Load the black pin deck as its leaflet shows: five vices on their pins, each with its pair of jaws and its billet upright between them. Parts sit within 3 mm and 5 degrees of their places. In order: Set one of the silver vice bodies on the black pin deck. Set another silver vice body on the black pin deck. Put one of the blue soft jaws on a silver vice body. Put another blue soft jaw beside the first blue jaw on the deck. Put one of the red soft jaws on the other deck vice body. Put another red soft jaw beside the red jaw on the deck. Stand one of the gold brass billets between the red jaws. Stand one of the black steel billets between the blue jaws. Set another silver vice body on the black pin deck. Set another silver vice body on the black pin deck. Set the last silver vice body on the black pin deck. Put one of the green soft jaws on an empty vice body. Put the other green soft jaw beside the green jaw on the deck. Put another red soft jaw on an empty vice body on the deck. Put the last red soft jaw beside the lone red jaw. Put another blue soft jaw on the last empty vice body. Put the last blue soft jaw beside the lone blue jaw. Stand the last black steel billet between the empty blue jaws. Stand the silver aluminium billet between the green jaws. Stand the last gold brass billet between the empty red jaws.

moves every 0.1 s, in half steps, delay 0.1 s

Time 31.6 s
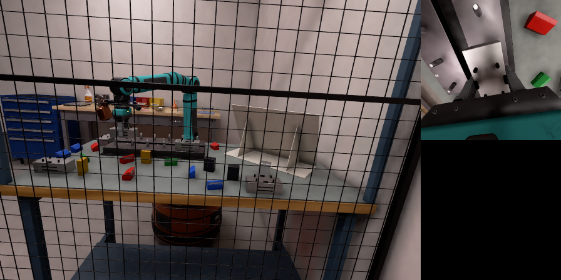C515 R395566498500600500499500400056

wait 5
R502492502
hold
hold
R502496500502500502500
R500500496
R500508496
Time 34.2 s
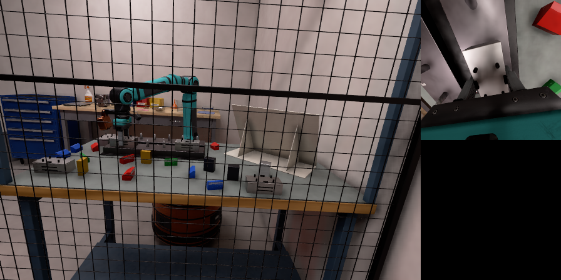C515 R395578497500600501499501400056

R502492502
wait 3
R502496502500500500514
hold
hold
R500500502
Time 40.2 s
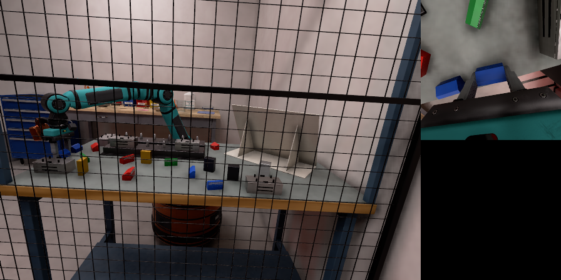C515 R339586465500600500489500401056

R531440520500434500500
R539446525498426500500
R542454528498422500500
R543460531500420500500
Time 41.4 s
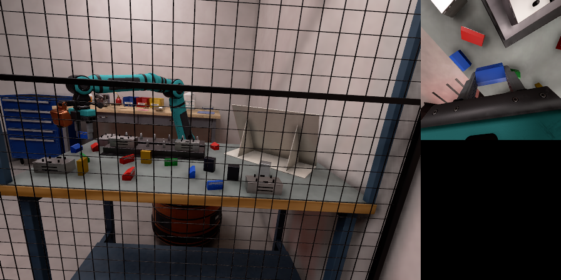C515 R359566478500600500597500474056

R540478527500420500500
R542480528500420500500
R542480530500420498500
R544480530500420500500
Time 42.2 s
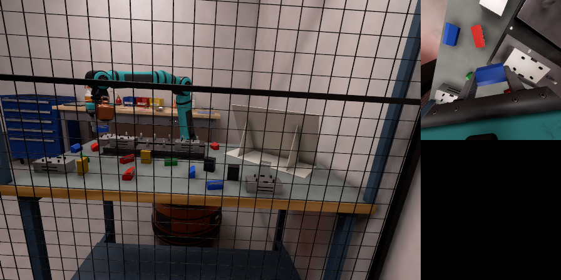C515 R374560488500600500571500570056

R553486537500422500500
R555492540500424500500
R547506535501432497500
R536520525501444498500
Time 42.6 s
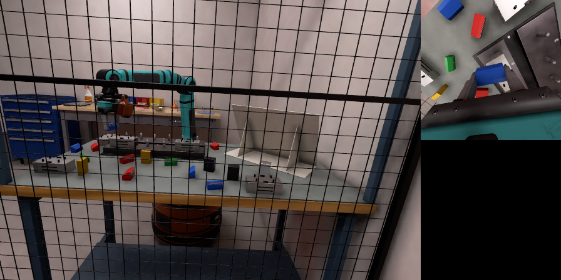C515 R385558496499600500522500598056

R521526515500466500500
R511524509500484500500
R504514504
hold
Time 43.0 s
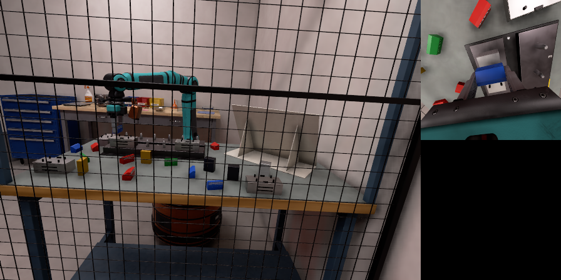C515 R388563498500600500501500600056

hold
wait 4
R504500502
R506502502
R506508502
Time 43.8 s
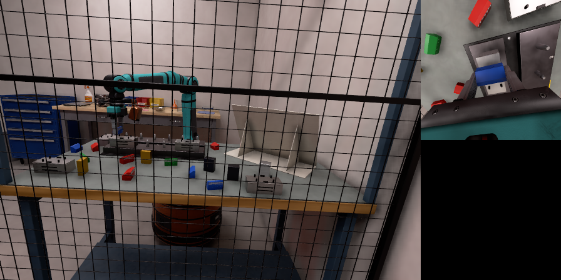C515 R388564498500600500501500600056

R504512502
R502514502
R500512502
R500508502
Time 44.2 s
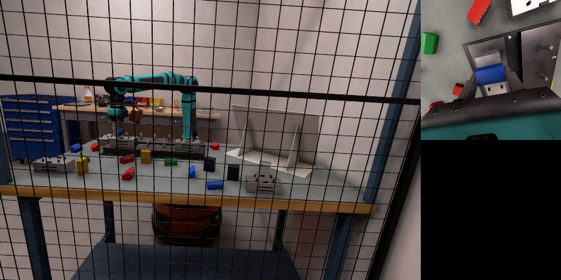C515 R389567498500600500501500600056

R498506502
hold
hold
hold
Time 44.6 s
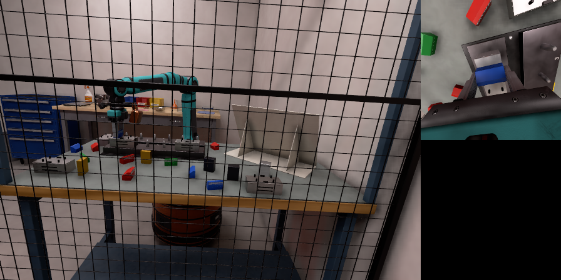C515 R389568498501600500501500600056

R500498502500500500514
hold
hold
hold
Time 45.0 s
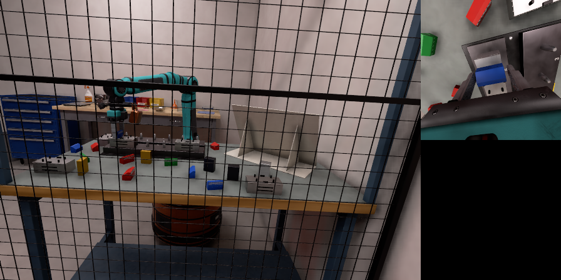C515 R388568498501600500501500600070

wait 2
R502486502
R502470502
R494446500
R482430498
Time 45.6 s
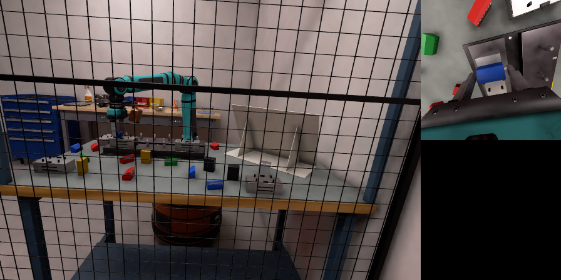C515 R388565498501600500501500600070

R448436492500498500500
R416454488500498500503
R392480486
R382500486
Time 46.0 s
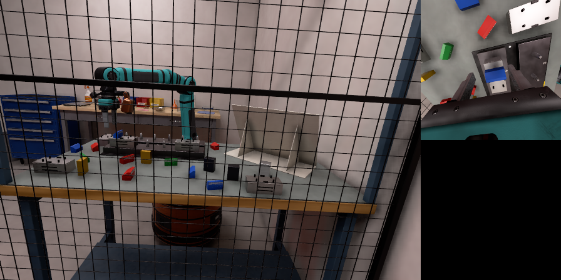C515 R377555496501600500500500600073

R380512485500498502500
R380518483
R384526483
R390534485500498502500
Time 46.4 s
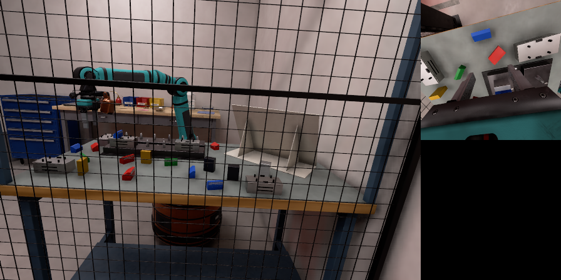C515 R355557492501600500499500600073

R412546491
R440550493
R470544497
R490532500
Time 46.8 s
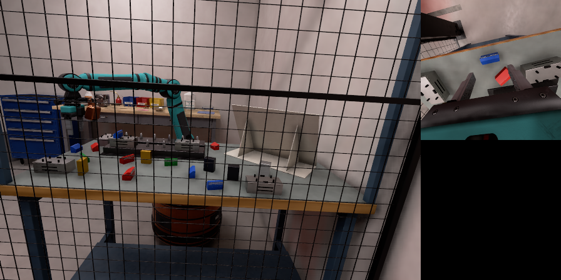C515 R340566490501600500498500600073

R500516502
hold
R502498502
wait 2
R502508504
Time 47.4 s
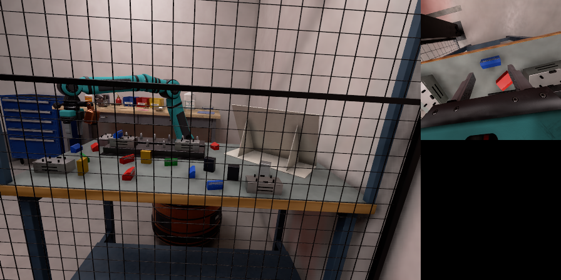C515 R339570490500600500498500600073

R502524504
R502546502
R502562502
R502564502
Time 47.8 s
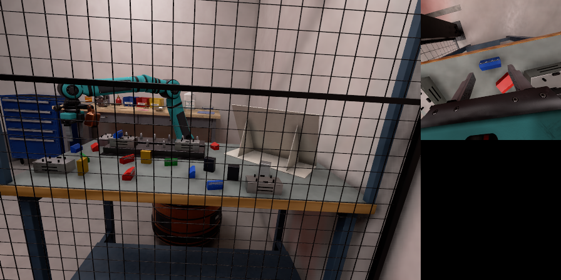C515 R339574490500600500498500600073

R502556502
R502540502
R502526502
hold
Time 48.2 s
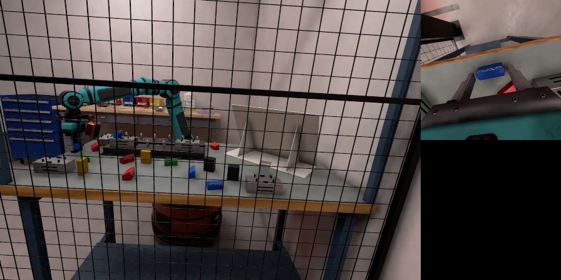C515 R339585490500600500498500600073

hold
hold
R502498502498500500460
R502498502498500500460
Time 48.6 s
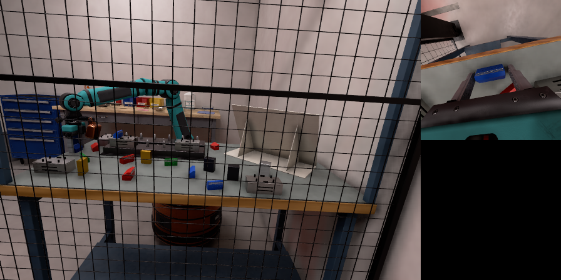C515 R339587490500600500498500600073

R502498504500500500460
R500496504500500500490
R500496502500500500490
R502496502500500500490
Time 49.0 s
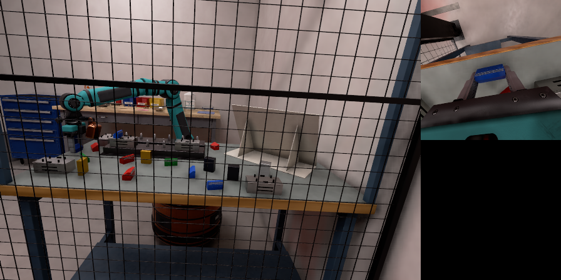C515 R339587490500600500498500600056

R502496502
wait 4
R502484502
R504468502
R508442502
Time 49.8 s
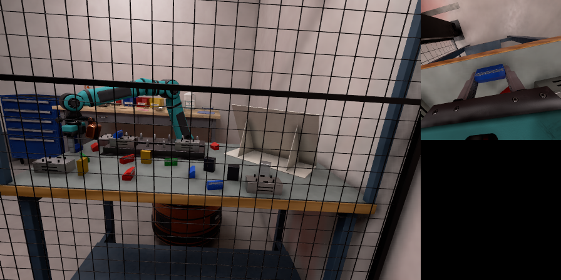C515 R339587490500600500498500600056

R516420504
R536406507
R556402509500502502500
R578410512
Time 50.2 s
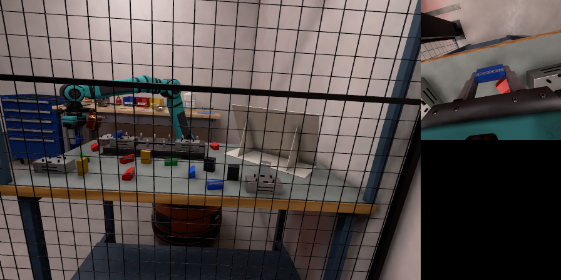C515 R343572491500600500498500600056

R594422514500502500500
R606438516
R612450515
R616460515
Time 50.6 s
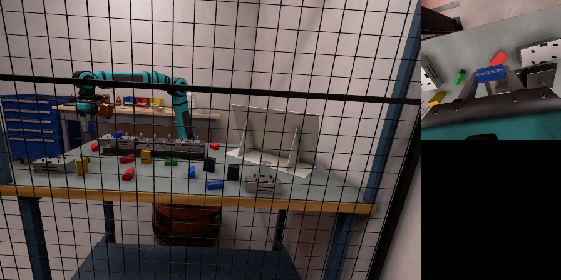C515 R361559493499600500499500600056

R618466517500502500500
R620472517
R620480517
R616496516
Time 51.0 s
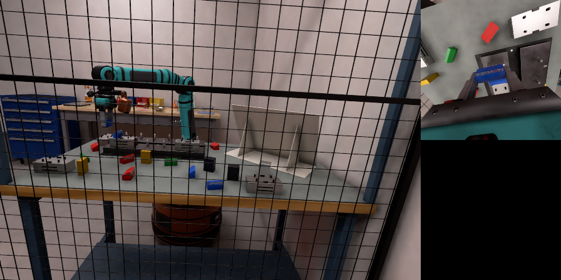C515 R380554495499600500500500600056

R608512516
R580534512498502498500
R552548508
R524546504
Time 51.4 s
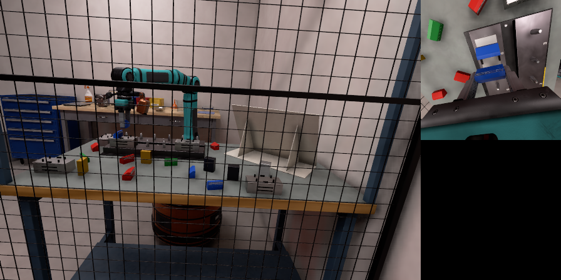C515 R399556498499600500501500600056

R510532504
R502514504
hold
R502498502
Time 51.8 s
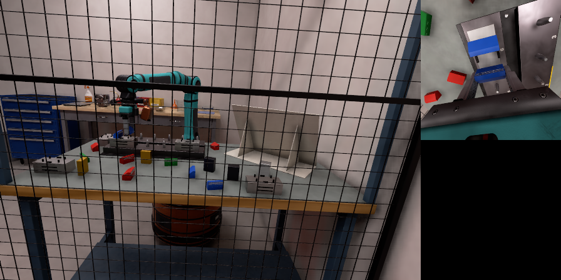C515 R402563498500600500501500600056

hold
hold
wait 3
R498500502502498502500
R498504500
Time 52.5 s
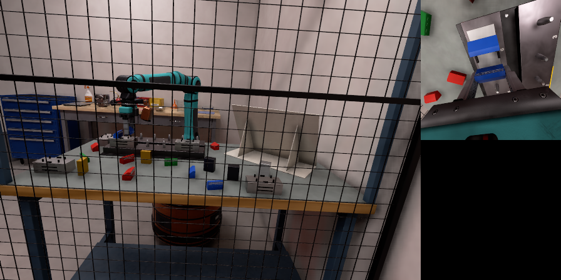C515 R402563498500600500501500600056

R498510500
R502516502500500502500
R502516502
R504512502
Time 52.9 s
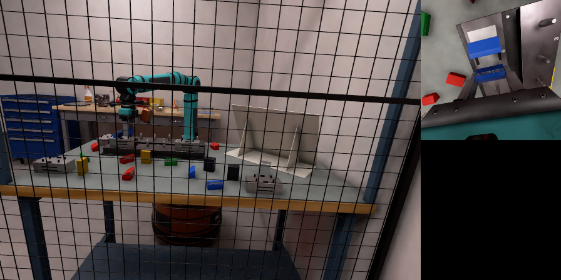C515 R401565498499600501500499600056

R504508502
R504506502
hold
hold
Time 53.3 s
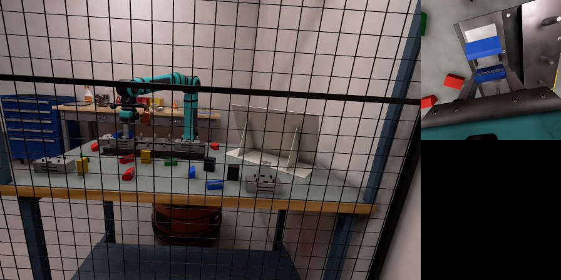C515 R402568498498600501500499600056

hold
R502500502500500500515
R502500502500500500514
hold
R502496502
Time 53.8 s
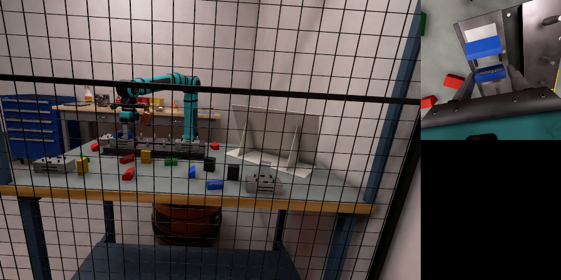C515 R402568498498600501501499600070

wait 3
R502488502
R502474502
R504450500500504500500
R504434492500510500500
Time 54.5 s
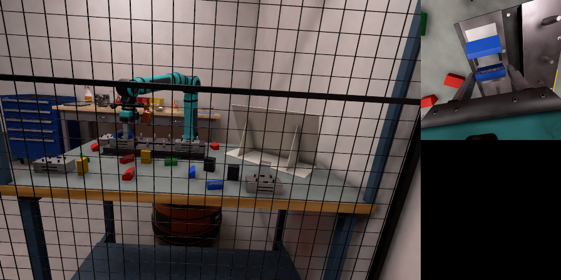C515 R402567498498600501500499600070

R510436470500518498500
R517452446500526498503
R522476425500534498500
R526496415500538500500
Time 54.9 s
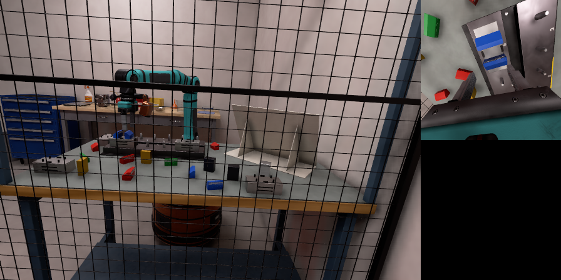C515 R403556493499600501510499599073

R527510415498540500500
R526518416498538500500
R524528418498538499500
R522538422497536499500
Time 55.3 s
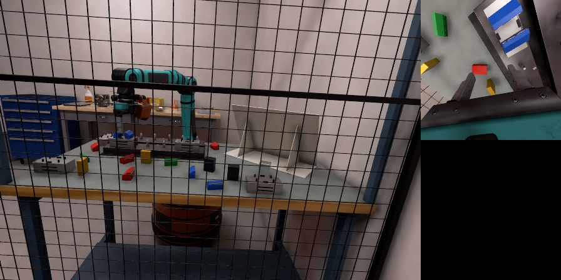C515 R408557477499600501535499594073

R517548440497530499500
R513552464497522499500
R507544484498512501500
R504530495
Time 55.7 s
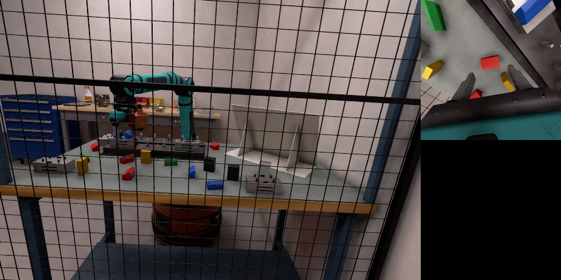C515 R411566464500600500553500585073

hold
hold
R501498502499500498500
hold
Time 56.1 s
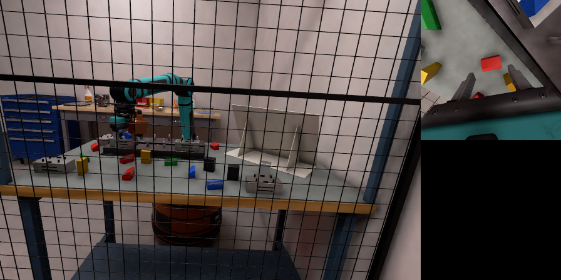C515 R411570463499600500555500584073

hold
R502508503
R503522505
R504546502
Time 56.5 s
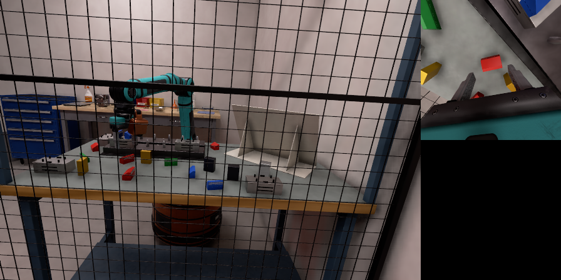C515 R411570463500600500555500584073

R504562502
R504566502
R504556502
R502540503
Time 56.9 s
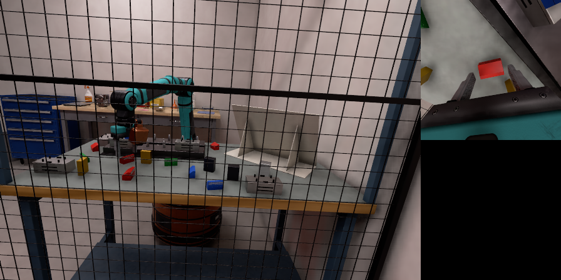C515 R412581464500600500555500584073

R502526503
hold
hold
hold
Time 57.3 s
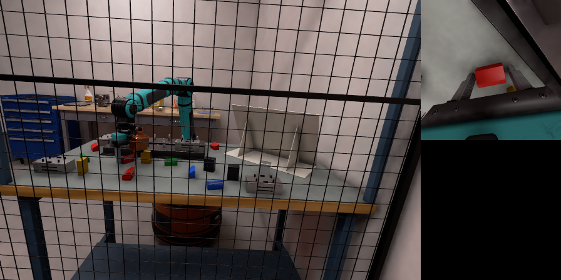C515 R412587464500600500555500584073

R501498502500502500460
R501498502500502500460
R501498502500500500460
R501498502500500500490
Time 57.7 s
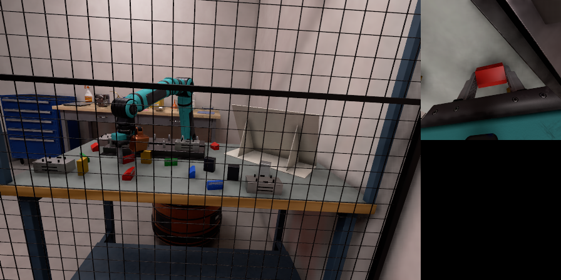C515 R412587464500600500555500583056

R501498502498500501490
R501498502498500501490
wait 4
R501484502500502500500
R502468503500506500500
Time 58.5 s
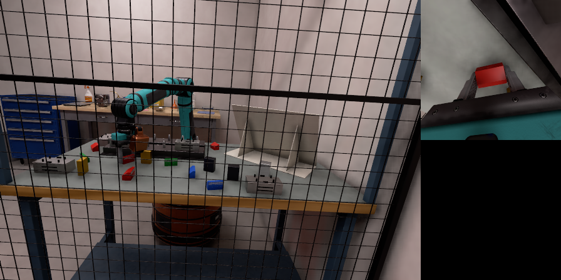C515 R412587464500600500555500583056

R510436512500526500500
R522414521500546500500
R541410539501566502500
R556422554501578501500
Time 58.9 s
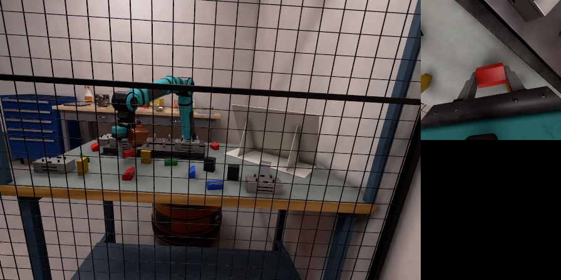C515 R414576466500600500571500571056

R569444564500584500500
R573460567500586500500
R575472564500586500500
R574478563500586500500
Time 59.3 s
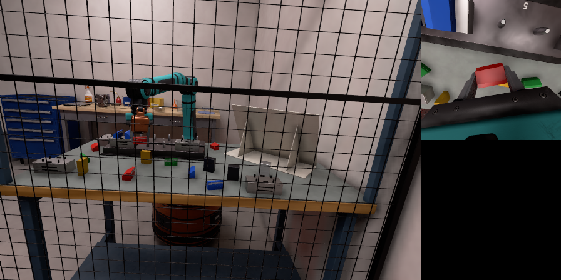C515 R425567475500600500595500531056

R574480561500586500500
R574480555500584500500
R577478551500584500500
R579478547500586500500
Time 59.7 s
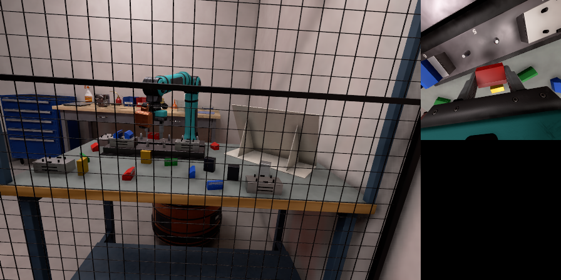C515 R438564486500600500597500477056

R583478543500586500500
R585478538500586500500
R593476530500586500500
R598474521499586499500
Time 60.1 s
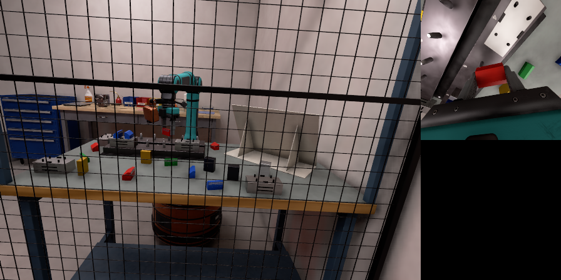C515 R453560494499600500571501429056

R606478515500584497500
R608486512501580498500
R593506509501568498500
R571526505500552498500
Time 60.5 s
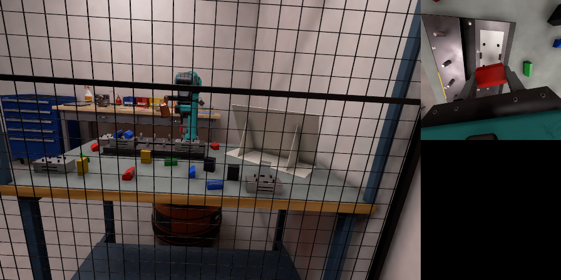C515 R472557497500600500524500403056

R540534501500532498500
R516532499
R502518500
hold
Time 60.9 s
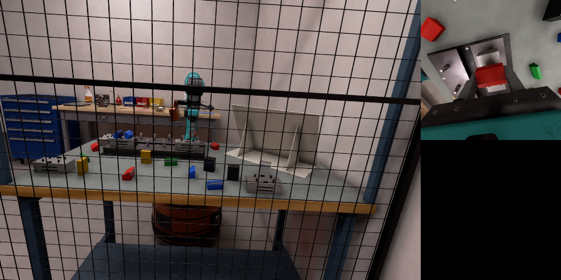C515 R481562497500600501499501400056

hold
hold
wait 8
R498500502500500502500
R498504504500498502500
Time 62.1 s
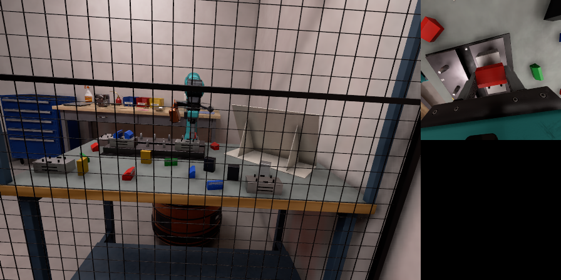C515 R481563497500600500499500400056

R500512504
R500516502
R500516502
R502512502
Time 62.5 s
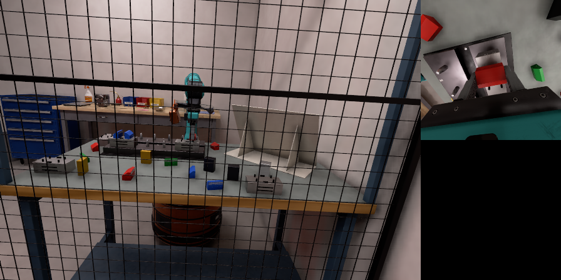C515 R481566497499600501500501400056

R504510502
R504508500
hold
R504502500498500500500
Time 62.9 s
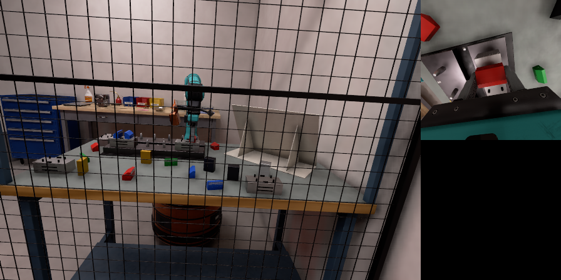C515 R481568497499600501500501400056

R504500502
hold
hold
R502498502500500500500
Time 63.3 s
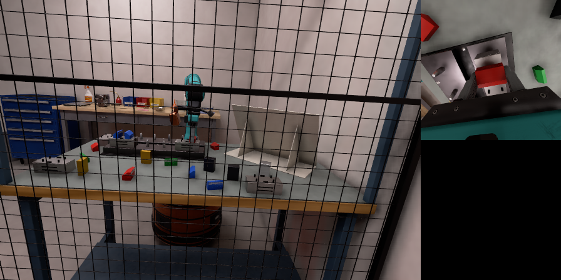C515 R481568497498600500500500400056

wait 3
R502498502500500500515
R502498502500500500514
hold
hold
